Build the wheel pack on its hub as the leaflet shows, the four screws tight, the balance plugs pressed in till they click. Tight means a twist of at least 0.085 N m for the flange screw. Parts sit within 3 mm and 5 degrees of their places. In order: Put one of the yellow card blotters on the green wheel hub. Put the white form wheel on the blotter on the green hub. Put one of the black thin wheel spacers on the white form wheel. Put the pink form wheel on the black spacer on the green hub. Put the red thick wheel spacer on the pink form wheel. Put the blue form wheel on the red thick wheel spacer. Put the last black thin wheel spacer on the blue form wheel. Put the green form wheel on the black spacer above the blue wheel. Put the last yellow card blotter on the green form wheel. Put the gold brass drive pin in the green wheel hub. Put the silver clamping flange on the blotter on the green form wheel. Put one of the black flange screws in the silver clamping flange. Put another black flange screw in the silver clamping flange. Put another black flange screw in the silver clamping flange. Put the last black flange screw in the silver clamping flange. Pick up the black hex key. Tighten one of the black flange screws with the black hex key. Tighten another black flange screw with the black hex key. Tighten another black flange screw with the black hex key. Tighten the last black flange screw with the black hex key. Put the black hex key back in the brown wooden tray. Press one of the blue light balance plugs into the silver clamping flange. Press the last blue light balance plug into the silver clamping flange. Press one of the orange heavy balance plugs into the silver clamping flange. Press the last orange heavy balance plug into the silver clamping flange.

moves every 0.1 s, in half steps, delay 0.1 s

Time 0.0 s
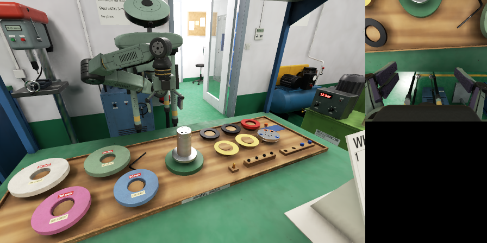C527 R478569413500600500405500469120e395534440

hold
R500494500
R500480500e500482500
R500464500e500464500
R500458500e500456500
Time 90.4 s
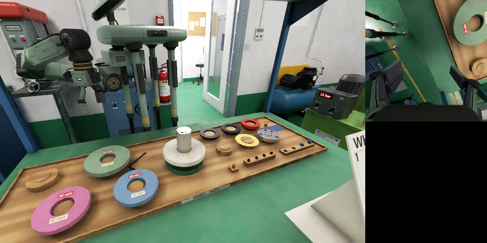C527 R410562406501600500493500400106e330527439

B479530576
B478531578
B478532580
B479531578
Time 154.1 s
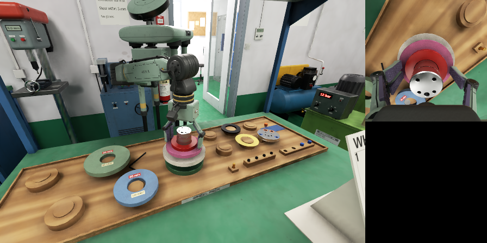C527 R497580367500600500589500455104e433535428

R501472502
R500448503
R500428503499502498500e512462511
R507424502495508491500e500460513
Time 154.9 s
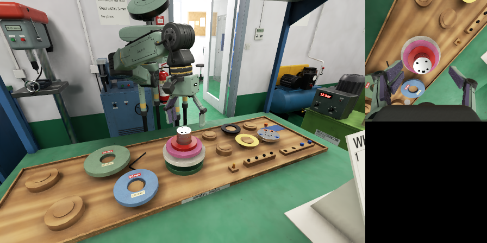C527 R500560367511599490582486445099e429526432

R488478474458552457460e388504533
R468482469453552461460e391512539
R448484468452550465460e399526537
R433496468451548471462e408532537
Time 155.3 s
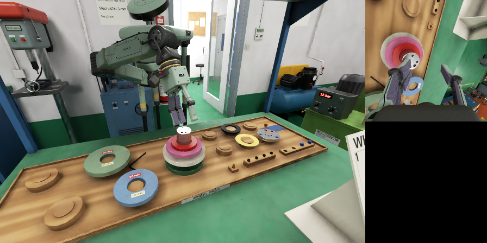C527 R498555362528585454548447430065e407526438

R425512475455542478500
R422540483460538484500
R421564491464532489500
R424584497469528492500
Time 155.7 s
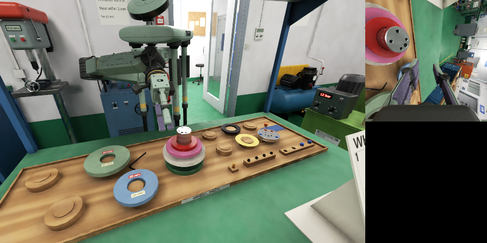C527 R482557357520559422516420443029e390533446

R432588501472526495500
R440590504476522497500e472572511
R450588506480518499500e477568510
R466574506486512499500e485558507
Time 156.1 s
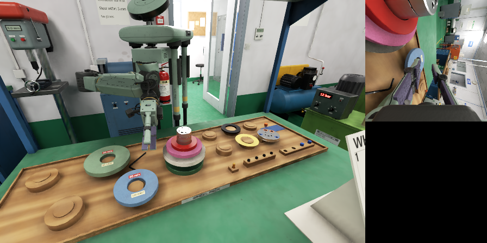C527 R467576357507541409503409459027e381548450

R480562504492508499500
R490542501
R496524501
R498508501
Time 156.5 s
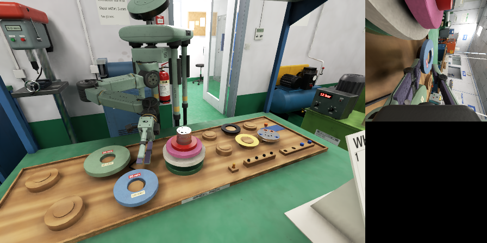C527 R462589358501534406500406466027e379558451

R500504500
hold
hold
R502502493
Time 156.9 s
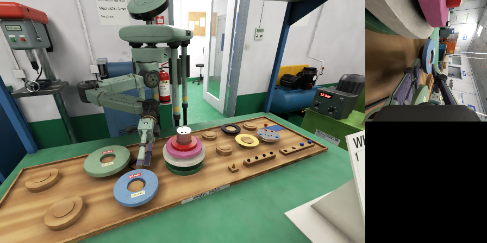C527 R462590358501534406500406466027e379559451

R503504485
R503510476
R504512470
R504512470
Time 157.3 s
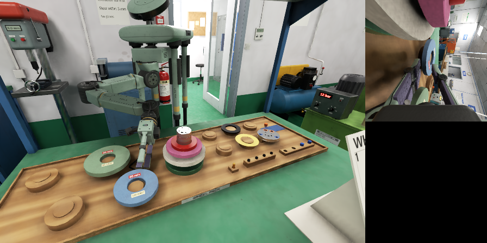C527 R462591355501534406500406466027e380560450

R500508476
R499506480
R501504486500500500473
hold
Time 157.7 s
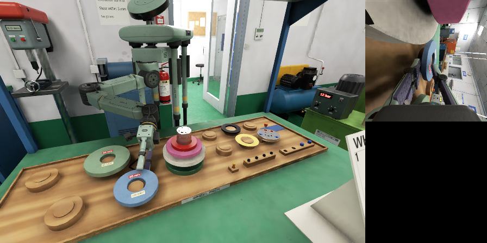C527 R463593350501534406500406466027e382561448

R502500499
hold
hold
hold
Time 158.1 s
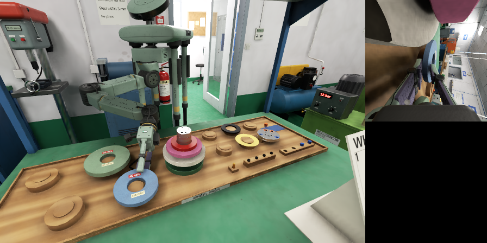C527 R463594349501534406500406466017e383562447

hold
hold
hold
hold
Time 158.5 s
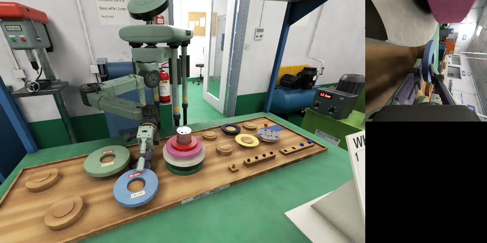C527 R463593349501533406500406467016e383562447

R500498500500500500500
R498490501494500500500
R498478501487500500500e497498503
R498470504482500500500e494502505
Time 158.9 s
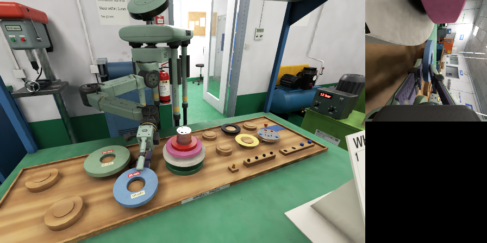C527 R463592349501529404500404471014e382563448

R500466506476500500500e497510505
R501464504476500500500
R500464503476500500500
R500470503476500500500
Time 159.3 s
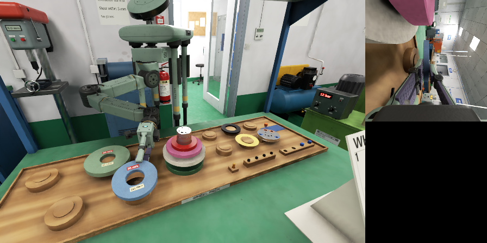C527 R463585350501513401500401487013e382564449

R498476501479500500500
R498482501484500500500
hold
hold
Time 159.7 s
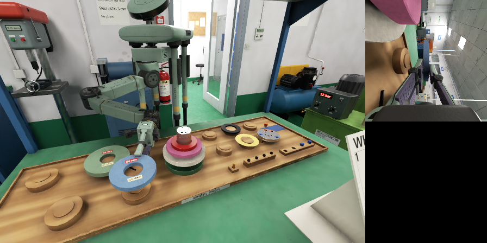C527 R463581350501501400500400499013e381567450

hold
R508490506497498500500
R517476517497494500500
R530458532497486500500
R542444546497480500500e487460509
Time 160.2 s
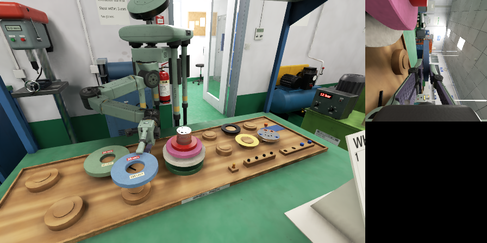C527 R464579352503500400500400500013e381567450

R551436559498476501500
R556436565498474501500
R559446568497472500500
R561462571499470498500e486476515
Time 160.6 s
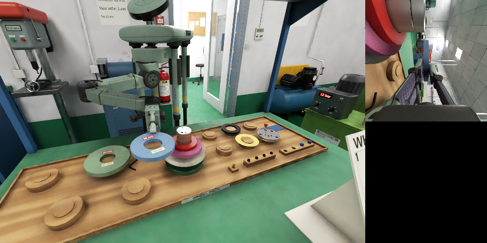C527 R474566363519501402501400500013e377558452

R557482567499472498500e491486511
R551496562497474500500
R539504548497480500500
R522506529499488498500
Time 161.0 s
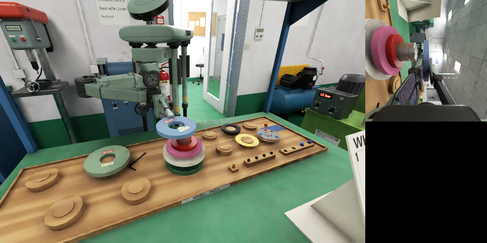C527 R487562378539500408501400500013e375554455

R512504514
hold
hold
hold
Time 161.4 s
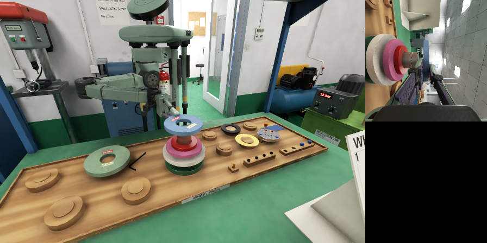C527 R490563382544500410500400500013e375556455

R502500496505500503500
R505502496512500505500
R506500498515500508500
R504498499515500508500
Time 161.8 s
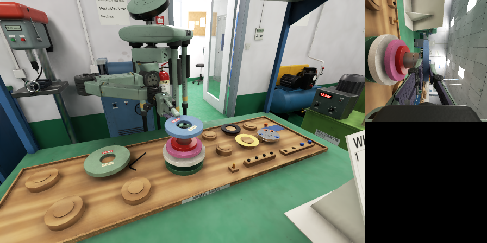C527 R491563381544507411503400493013e375552455

R504502499
R503508500
R500510500
R500506500
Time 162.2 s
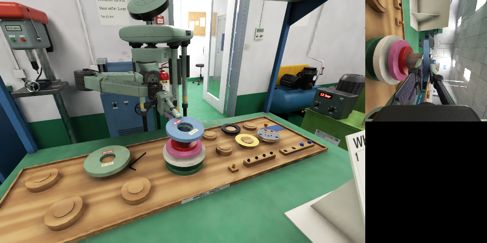C527 R491564381544514411506401488013e377546454

R500502503
R497500505
R497500505
R497500505
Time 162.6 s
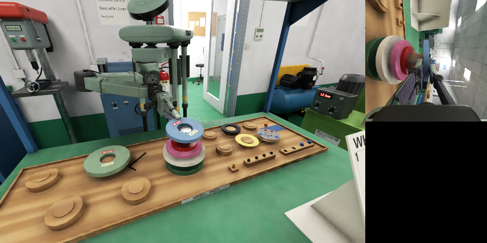C527 R491565381544514411506401488013e376547454

R497504503492500497500
R497508503486500493500e497544500
R497512503484500490500
R500516503485500492500
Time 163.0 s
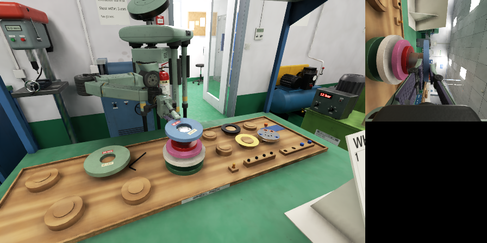C527 R490566382544506410503400494013e376552455

R500516503489500494500
R500514500
hold
hold
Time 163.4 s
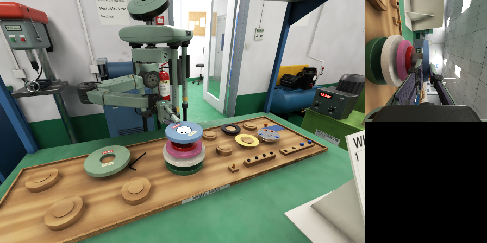C527 R490570382544500410499400500013e375562455

R500498500498500501500
hold
R500500500
R501504502
